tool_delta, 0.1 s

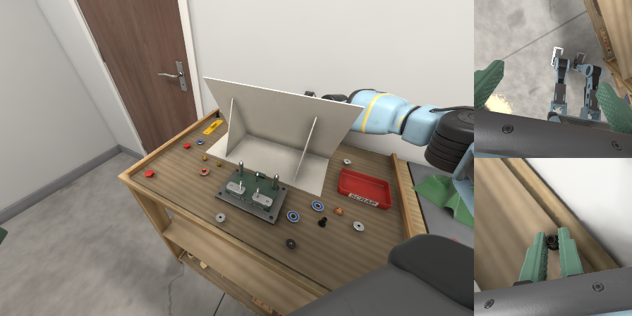R 240 397 641, -35 76 54, 84 -1 55, 14. L -293 161 50, 0 100 0, 94 0 33, 110. Base. Camera 1290, 0 66 75, 100 0 0

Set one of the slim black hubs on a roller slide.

R500500500500500500486 B500500500
